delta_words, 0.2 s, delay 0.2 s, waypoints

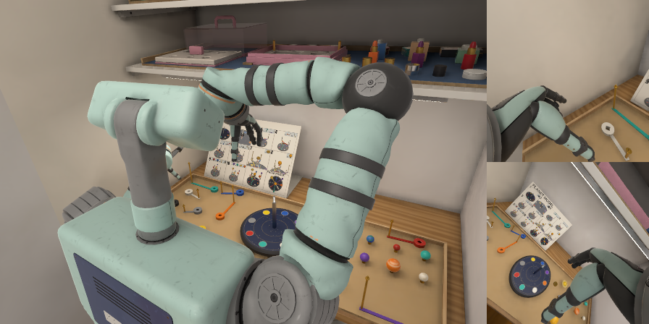R -14 329 673, 0 100 0, 54 0 84, 81, tips 13 -10 103, 18 89 104, 3 89 105. L -319 582 1008, 28 86 41, 82 1 -57, 61, tips 13 11 103, 13 -89 104, 5 -37 63. Base. Camera 737, -3 48 88, 100 6 0

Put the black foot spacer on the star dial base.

R left 5 down 2 away 6 tipaway 0 L left 4 down 4 away 5 tipnear 1 close 1t500500500i500500500m500501500
